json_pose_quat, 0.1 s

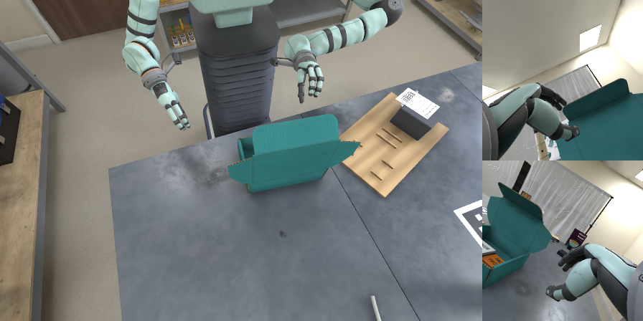R 481 -236 937, 39 33 -86, 91 3 42, 40, tips 12 13 104, 18 66 105, 3 65 105. L 519 91 991, 87 -30 -39, -45 -16 -88, 43, tips 12 -12 105, 17 -67 106, 3 -67 105. Base. Camera 928 -170 1483, -47 9 -88, 22 97 -2
{"right": {"position": [0.481, -0.236, 0.937], "rotation": [0.036, 0.644, 0.718, 0.262], "gripper": 0.040, "thumb": [0.012, 0.013, 0.104], "index": [0.018, 0.066, 0.105], "middle": [0.003, 0.065, 0.105]}, "left": {"position": [0.519, 0.091, 0.991], "rotation": [0.249, -0.583, 0.597, -0.492], "gripper": 0.043, "thumb": [0.012, -0.012, 0.105], "index": [0.017, -0.067, 0.106], "middle": [0.003, -0.067, 0.105]}, "base": [0.000, 0.000, 0.000]}

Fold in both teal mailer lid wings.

{"right": {"position": [0.493, -0.235, 0.938], "rotation": [-0.001, 0.649, 0.705, 0.285], "gripper": 0.041, "middle": [0.004, 0.065, 0.105]}, "left": {"position": [0.526, 0.111, 0.989], "rotation": [0.195, -0.596, 0.599, -0.498], "gripper": 0.028, "thumb": [0.013, -0.020, 0.104], "index": [0.017, -0.062, 0.105], "middle": [0.003, -0.065, 0.105]}}
